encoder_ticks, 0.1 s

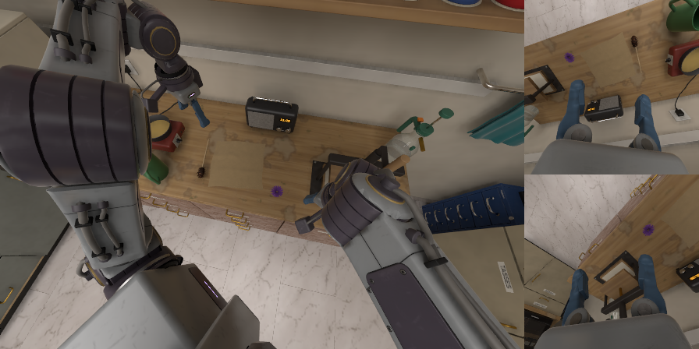R joints 145 -5 54 89 49 -56 6, 368 -7 370, 0 0 -100, 0 100 0, 72. L joints 152 -7 -65 94 -72 -60 7, 326 389 442, 0 0 -100, 0 100 0, 72. Torso joints 664. Base. Camera 204 40 784, 30 28 -91, 67 -74 0
3700,1996,2660,3056,2600,1412,2119,72,3778,1963,1307,3119,1231,1363,2133,72,664,0,0,2048

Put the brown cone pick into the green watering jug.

3701,1995,2659,3056,2601,1411,2119,72,3778,1961,1305,3122,1231,1365,2131,72,664,5,1,1977
